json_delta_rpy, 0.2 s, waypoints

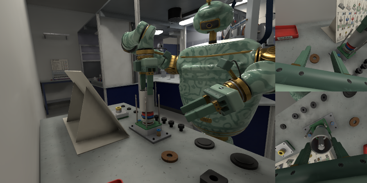R 500 -83 1025, 1 1 -100, 38 92 1, 57. L 532 111 985, 60 -67 -44, -74 -67 0, 57. Base. Camera 893 317 1125, -64 -74 -18, -75 66 -5

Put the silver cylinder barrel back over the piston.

{"right": {"position": {"x": -0.5, "y": 0.5, "z": -4.7}, "rotation": {"roll": -0.3, "pitch": 0.0, "yaw": 0.0}, "grip": 0.42}, "left": {"position": {"x": -0.1, "y": 0.0, "z": 0.0}}}
